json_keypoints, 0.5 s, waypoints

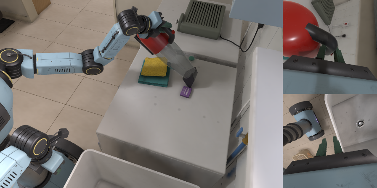R 368 -50 113, -1 0 -100, 99 -14 -1, 22. L 568 587 289, 51 72 -46, 60 8 79, 25. Camera 724 -198 858, -19 58 -79, 94 33 1
{"right": {"points": [369.0, -49.9, 233.0, 347.5, -47.0, 113.1, 389.0, -53.0, 112.9]}, "left": {"points": [506.5, 500.4, 345.0, 581.3, 589.1, 307.2, 554.3, 585.4, 271.6]}}

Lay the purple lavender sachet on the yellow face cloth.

{"right": {"points": [368.3, -50.8, 233.3, 346.9, -47.8, 113.4, 388.4, -53.8, 113.1]}, "left": {"points": [453.7, 478.5, 331.9, 559.6, 517.5, 289.8, 549.5, 521.5, 273.0]}}
